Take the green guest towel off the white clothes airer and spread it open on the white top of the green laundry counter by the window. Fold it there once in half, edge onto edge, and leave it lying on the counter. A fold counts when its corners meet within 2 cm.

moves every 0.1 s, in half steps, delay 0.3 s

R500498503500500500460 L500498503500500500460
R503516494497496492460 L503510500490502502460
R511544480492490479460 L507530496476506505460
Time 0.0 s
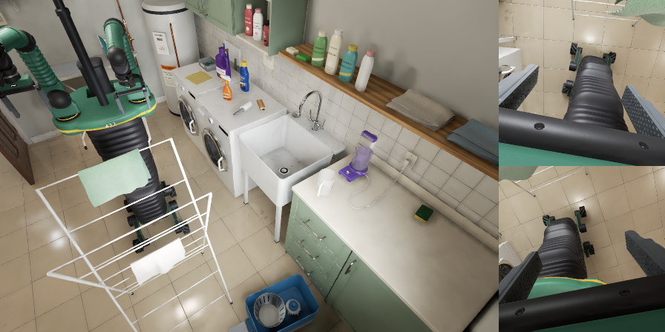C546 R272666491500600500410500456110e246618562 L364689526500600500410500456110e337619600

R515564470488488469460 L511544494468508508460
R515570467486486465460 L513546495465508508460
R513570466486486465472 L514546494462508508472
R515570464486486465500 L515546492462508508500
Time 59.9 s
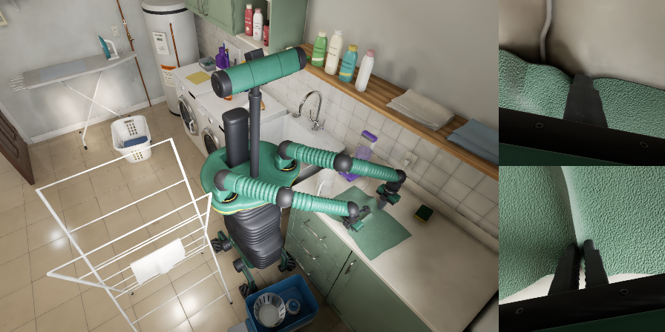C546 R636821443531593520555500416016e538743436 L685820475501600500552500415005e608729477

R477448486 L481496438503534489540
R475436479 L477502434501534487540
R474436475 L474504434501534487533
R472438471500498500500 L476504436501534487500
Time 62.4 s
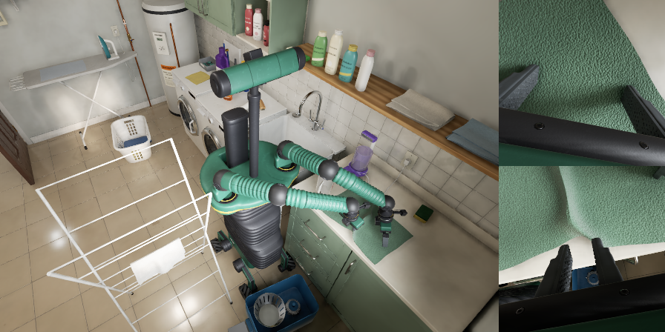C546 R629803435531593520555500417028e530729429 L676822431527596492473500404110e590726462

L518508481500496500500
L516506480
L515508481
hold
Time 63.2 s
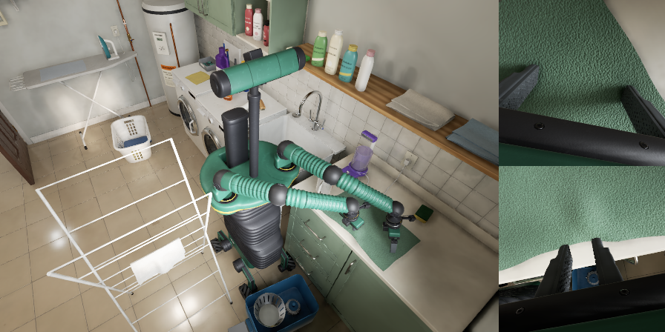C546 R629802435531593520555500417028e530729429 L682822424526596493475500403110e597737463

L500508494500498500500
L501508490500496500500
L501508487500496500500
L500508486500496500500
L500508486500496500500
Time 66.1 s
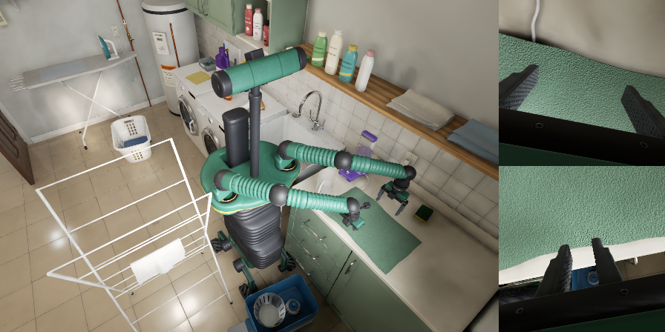C546 R629803434531593520555500417028e530729429 L687807468500600500556500417110e609727479

R499500501501500499540 L496498502500500500470
R507512501501502499540 L496508499500502500500
R516526501503504497540 L496518499500504500500
R520534502501504496534 L496524499500504500500
R521536501503504494500 L496524499500504500500
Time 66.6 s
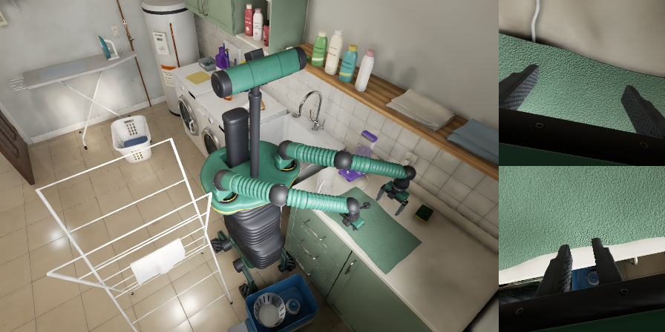C546 R629803435531593521555500417032e530729429 L686807468500600500556500417105e609727479

R523534502503504494500 L496524499500506500500
R521534501503506494500 L496524499
R520534502501506496500 L496524499500504497500
R518532501501504496500 L496524499500504497500
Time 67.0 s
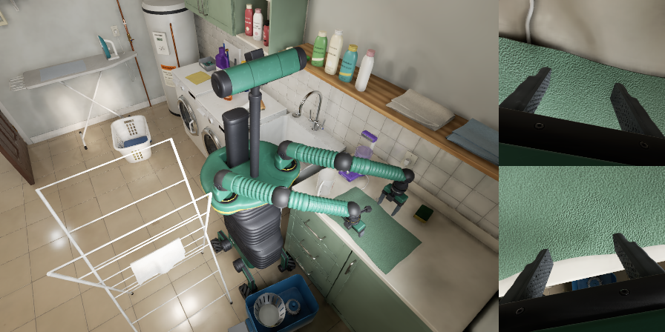C546 R634810435534592521553500415080e533735430 L686812467500600500553500415080e610729478

R511526503 L494522500
R504522501500502497500 L494518500500502500500
R499518501 L496518499
R496518502 L497516500
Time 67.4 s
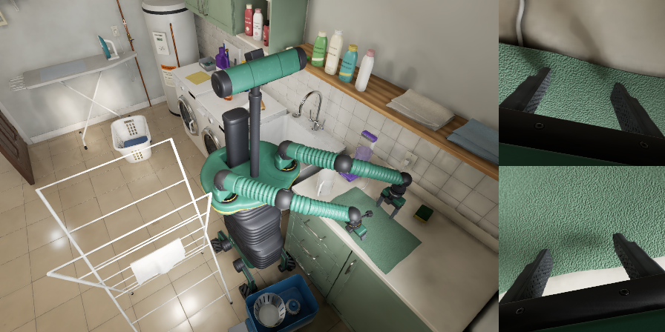C546 R639817435537590522550500414080e537744434 L686818467500600500550500414080e610732478

R496510502500500500497 L499508501
R496510502500500500509
L499506501
hold
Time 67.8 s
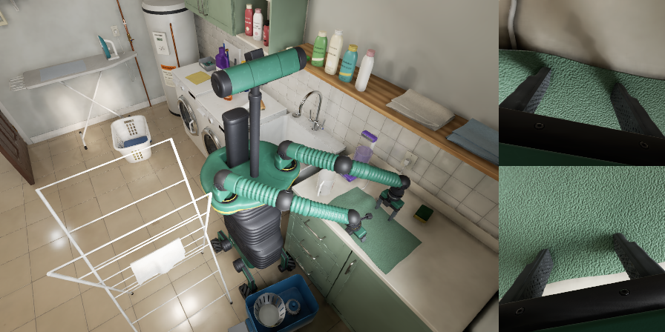C546 R640821435539590522550500413080e538747435 L686822467500600500549500413080e610734477

hold
hold
hold
R496512502500500503490 L499506501500500500490
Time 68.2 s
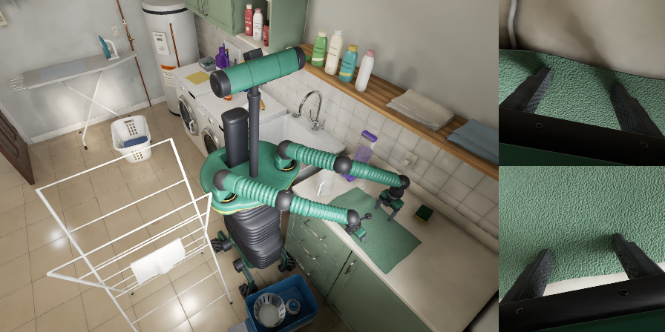C546 R640821435539589522550500413079e538748435 L686822467501600500549500413080e611734478

R496514502500500503490 L499508501500500500490
R496514502499500501490 L497508500501500501490
R497514500499500501490 L499508499501500501490
R496514499499500501490 L500508500500500500490
R496514499499500501490 L500508500500500500490
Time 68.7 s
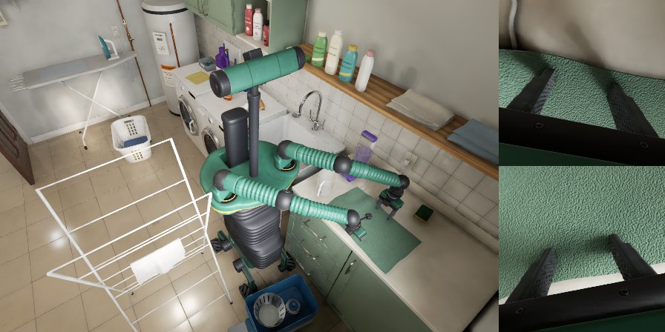C546 R640821435539589522550500413069e538749436 L686823467501600500549499413070e611734478

R497514500500500503490 L499508501500500500490
R499514499500500503490 L499508501501500501490
R497514500499500501490 L500508500500500503490
R497514500499500501490 L499508499500500503490
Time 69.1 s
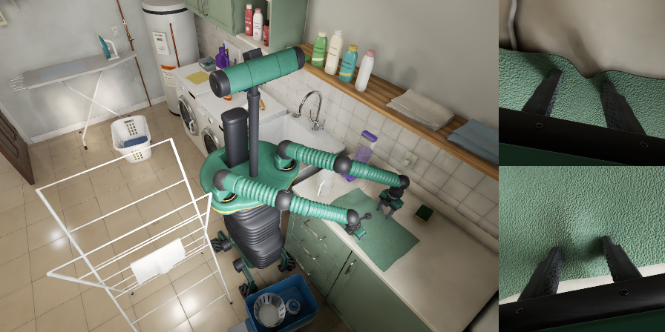C546 R640821435539589522549500413051e538748435 L686823467501600500549499413046e611734478

R497514500499500501490 L499508501500500500490
R497514500499500501490 L497508500500500500490
R497514500500500503490 L499508499501500501490
R497514497500500503490 L500510500501500501490
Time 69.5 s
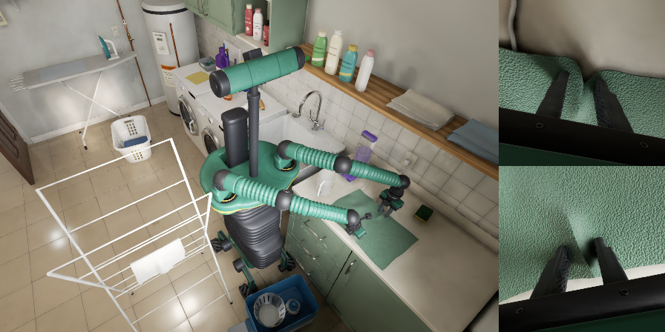C546 R640821435539589522549500413033e538748436 L686823467500600500549500413028e611735478

R497514497499498501490 L500508500500500500491
R496512499499498501492 L499508501500500500492
R496506499499500501492 L499502501501500501495
R497498500499500501495 L499496501
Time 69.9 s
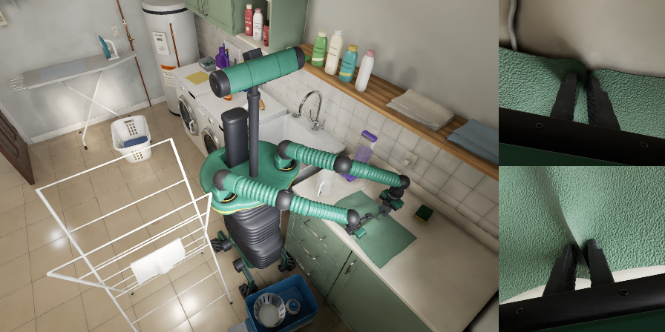C546 R640821435539590522549500413015e538749437 L686823467500600499549499413011e611735478

L500496500
R496498499 L497496500
hold
L497496500501500499490
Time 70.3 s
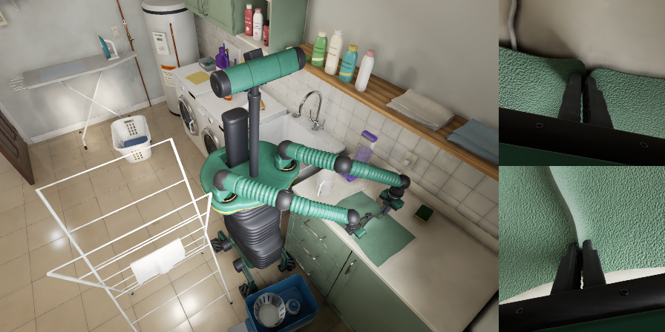C546 R640821435538590522550500413006e538748436 L686822467500600500549500413006e611734478

hold
hold
R498466496493498496500 L499466499491498495500
R501434493484496491500 L501434493483494489500e479446496
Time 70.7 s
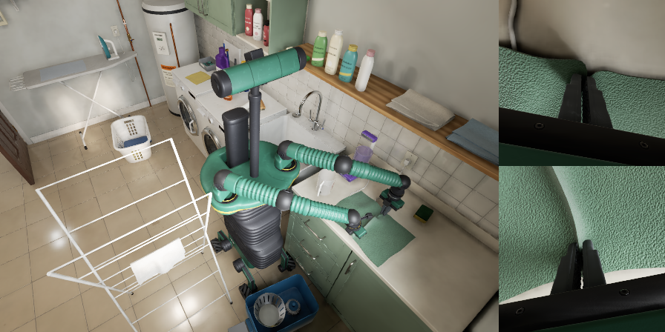C546 R640821435538590522550500413006e538747436 L686822466500600500550500413005e611734478

R500414492480494486500 L501414490480494486500
R500414492478494485500 L501412487480494486500
R505414486478494485500e482444496 L507414481477494486500
R512414478476494485500 L514414477476496485500
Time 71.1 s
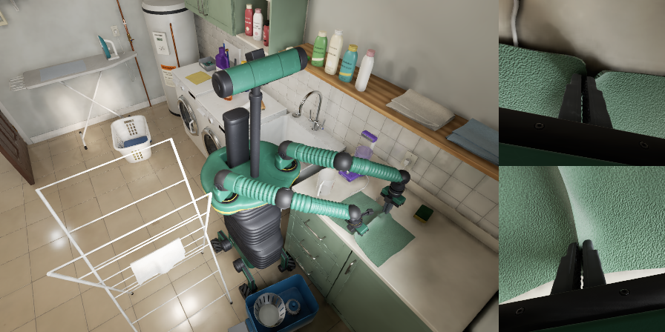C546 R641813434541590516551492415006e536740434 L687814465505600493552491415005e608727477

R518412473473496482500 L520412470473498482500
R522408468470498480500 L522408465470498480500
R522408465468500478500 L523406461470498480500
R522412463470500480500 L523410461470500480500e485468519
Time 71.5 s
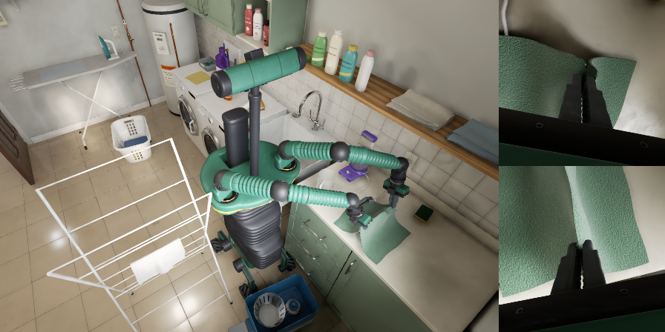C546 R643796430550586503553472420006e531726432 L689797461515596477552472420005e602714480

R522422463474500481500 L523422464474500481500
R522434465477500484500 L522434465477500484500
R519442468478500485500 L520442467478500485500
R515448473480500486500 L516448471480500486500
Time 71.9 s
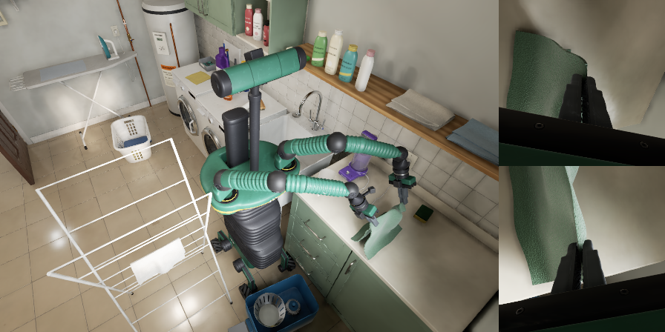C546 R648778422562577486548449429006e528716436 L694778453528586458548449428005e598704485

R508466483 L508464483487500490500
R500486494496502496500
hold
R497496500499500499500
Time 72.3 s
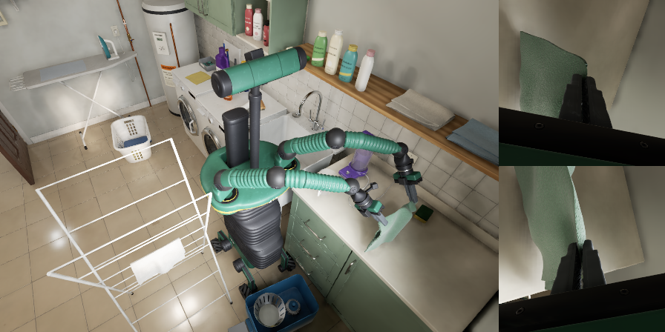C546 R653767416569569476543435437005e527712438 L699768447536576446542435437005e597701488

hold
hold
hold
hold
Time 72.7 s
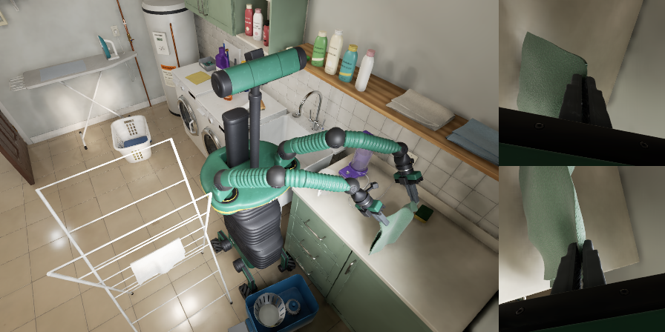C546 R653766416569568475542434437005e527712439 L699767446537575446542434437005e596700488

R494496500
hold
hold
hold
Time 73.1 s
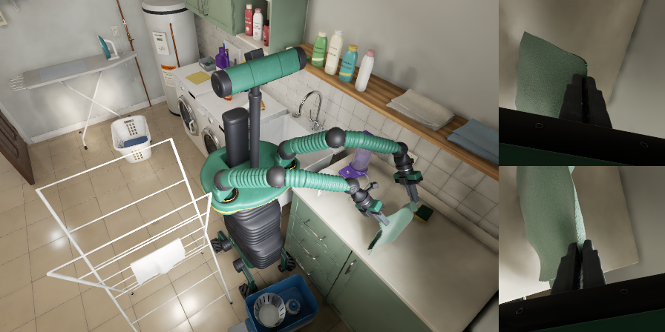C546 R653766416569568475542434437005e527712439 L699767446537576446542434437005e596700488

hold
hold
hold
hold
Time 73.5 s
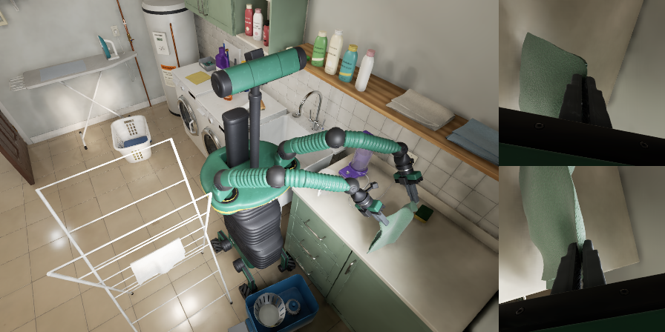C546 R653766416569568475542434437005e527711439 L699767446536576446542434437005e596700488

hold
hold
hold
hold
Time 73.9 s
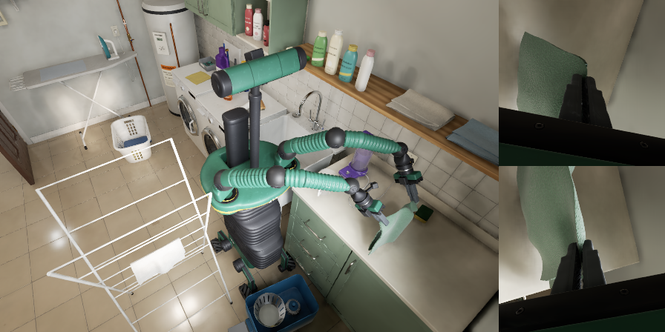C546 R653766416569568475542434437005e527711439 L699767446536576446542434437005e596700488

hold
hold
hold
hold
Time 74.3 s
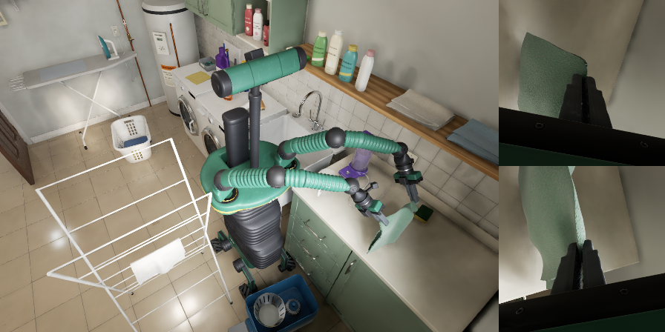C546 R653766416569568475542434437005e527711439 L699767446536576446542434437005e596700488

hold
hold
hold
hold
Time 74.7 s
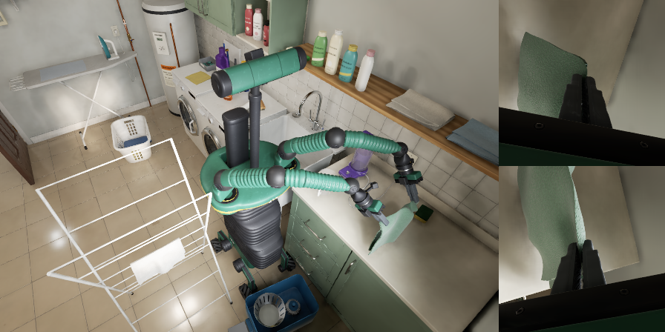C546 R653766416569568475542434437005e527711439 L699767446536576446542434437005e596700488

hold
hold
hold
hold
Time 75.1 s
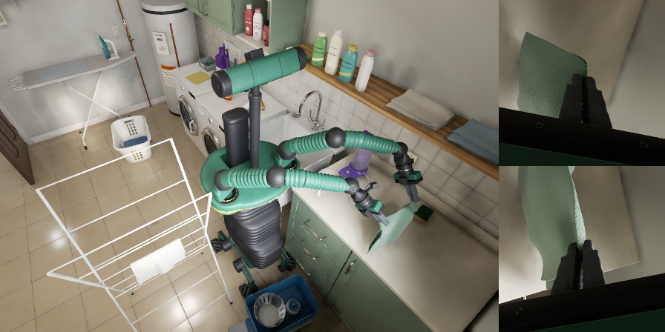C546 R653766416569568475542434437005e527711439 L699767446536576446542434437005e596700488

hold
hold
hold
hold
